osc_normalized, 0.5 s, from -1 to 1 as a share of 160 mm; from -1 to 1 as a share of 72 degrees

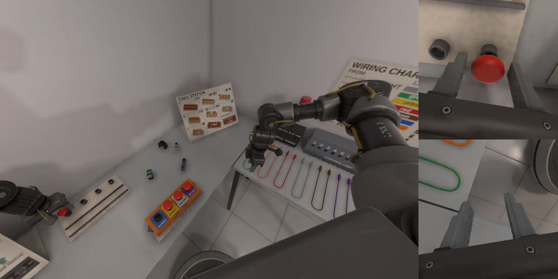R 451 -338 872, 1 0 -100, -94 34 0, 40. L 517 524 796, 19 10 -98, -47 88 0, 52. Base. Camera 128 -23 1458, 67 -21 -71, -29 -96 0

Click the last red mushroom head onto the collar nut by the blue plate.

[0.000, 0.000, 0.000, 0.000, 0.000, 0.000, 0.27, 0.000, 0.000, 0.000, 0.000, 0.000, 0.000, 1.00, 0.000, 0.000, 0.000]
